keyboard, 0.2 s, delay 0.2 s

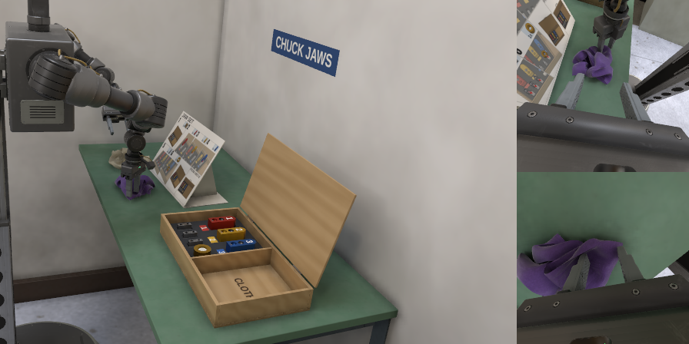R -391 855 1896, 0 100 0, -29 0 -96, 46. L -498 689 2120, 38 58 -72, -89 1 -45, 58. Base. Camera 880, 4 35 93, 99 -12 0

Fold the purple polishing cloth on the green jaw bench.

R> f2
